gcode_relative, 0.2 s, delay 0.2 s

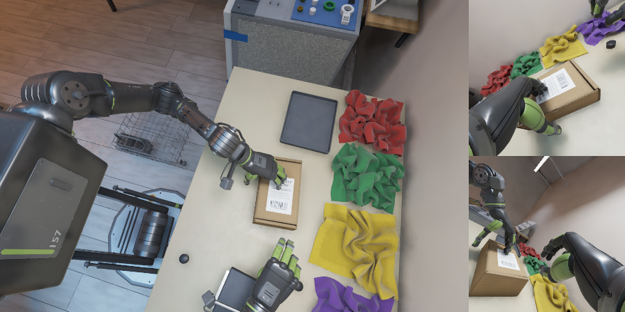R 559 23 965, 30 71 -63, 26 58 77, 16, tips 15 31 124, 24 62 125, 7 63 126, -10 40 66, -22 39 59. L 495 203 876, 8 -15 -99, -100 -5 -7, 83, tips 15 3 125, 21 -96 126, 3 -95 124, -13 -97 121, -27 -98 106. Base. Camera 454 -8 1615, -8 36 -93, 98 18 -1

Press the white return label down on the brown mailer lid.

T1 G91 G1 X1.1 Y0.6 Z-0.4 A0.0 B0.0 C0.0 S15.5
T2 G91 G1 X1.6 Y-9.9 Z12.2 A0.0 B0.0 C0.0 S84.0
T2 M100 (middle) 0.9 -0.9 -0.4
